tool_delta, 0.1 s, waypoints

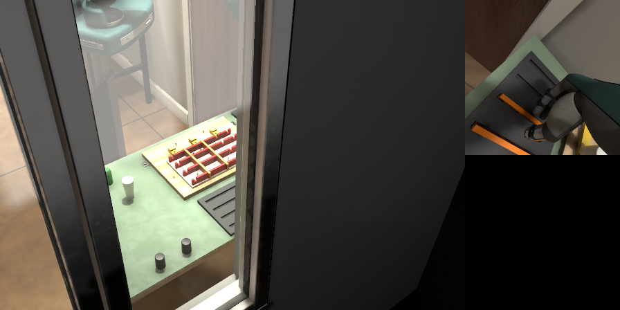R 174 1220 1720, -19 93 -32, 82 33 47, 20, tips 15 13 125, 21 47 121, 5 50 122. Base. Camera 1257, 1 66 75, 100 -1 0

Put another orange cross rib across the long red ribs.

R505511530500500500497t500503499i499500500m500500500 B500500500
